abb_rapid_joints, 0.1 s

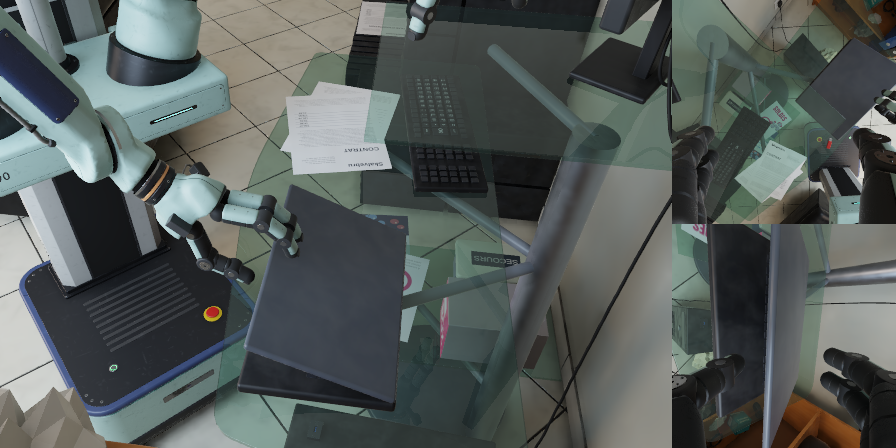R joints -16 47 5 128 6 -37 -20, 572 83 148, 53 53 -66, 46 47 75, 90, tips 0 -57 177, 15 55 178, -15 55 178. L joints 6 21 -1 70 -52 104 51, 592 421 450, 0 0 -100, 0 -100 0, 152, tips 0 92 177, 15 -91 178, -15 -91 178. Torso joints 495. Camera 1105 -210 809, -56 44 -70, 61 79 2
T_ROB_R: MoveAbsJ [-15.7,47.0,4.9,128.4,5.6,-36.8,-20.2], vmax, fine, tool0;
T_ROB_R: g_MoveTo 89.7;
T_ROB_R: Set_thumb [0.0,-57.0,176.7];
T_ROB_R: Set_index [15.2,55.2,178.0];
T_ROB_R: Set_middle [-15.2,55.2,178.0];
T_ROB_L: MoveAbsJ [6.1,21.2,-1.4,70.0,-52.2,104.4,50.6], vmax, fine, tool0;
T_ROB_L: g_MoveTo 152.3;
T_ROB_L: Set_thumb [0.0,92.1,176.6];
T_ROB_L: Set_index [15.2,-90.6,178.0];
T_ROB_L: Set_middle [-15.2,-90.6,178.0];
Set_torso [495.4];

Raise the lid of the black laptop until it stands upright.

T_ROB_R: MoveAbsJ [-17.0,49.6,4.7,124.2,6.1,-35.1,-20.6], vmax, fine, tool0;
T_ROB_R: g_MoveTo 89.8;
T_ROB_R: Set_thumb [0.0,-56.8,176.7];
T_ROB_R: Set_index [15.2,55.6,178.0];
T_ROB_R: Set_middle [-15.2,55.6,178.0];
